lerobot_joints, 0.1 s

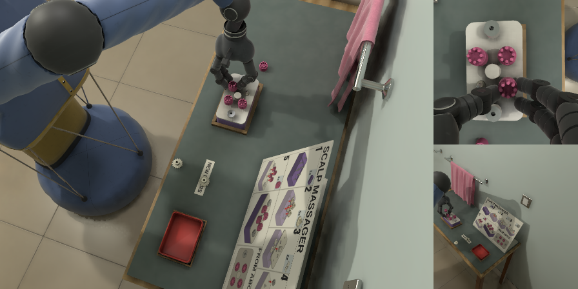R joints 126 -19 -115 87 -71 33 5, 644 296 90, 10 -22 -97, -99 -10 -8, 18, tips 0 -17 176, 15 22 178, -15 23 177. Torso joints 483. Camera 942 -239 1114, -23 30 -93, 87 48 -5
{"j1.pos": 126.1, "j2.pos": -18.6, "j3.pos": -114.8, "j4.pos": 86.6, "j5.pos": -70.6, "j6.pos": 33.3, "j7.pos": 4.8, "grip.pos": 12, "thumb_x.pos": 0.0, "thumb_y.pos": -17.4, "thumb_z.pos": 176.2, "index_x.pos": 15.2, "index_y.pos": 22.2, "index_z.pos": 177.7, "middle_x.pos": -15.2, "middle_y.pos": 23.4, "middle_z.pos": 177.3, "t1.pos": 482.6}

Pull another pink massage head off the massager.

{"j1.pos": 126.3, "j2.pos": -18.7, "j3.pos": -114.8, "j4.pos": 86.5, "j5.pos": -70.8, "j6.pos": 33.5, "j7.pos": 4.7, "grip.pos": 2, "thumb_x.pos": 0.0, "thumb_y.pos": -8.1, "thumb_z.pos": 172.6, "index_x.pos": 15.2, "index_y.pos": 8.5, "index_z.pos": 172.7, "middle_x.pos": -15.2, "middle_y.pos": 24.1, "middle_z.pos": 178.1, "t1.pos": 482.8}
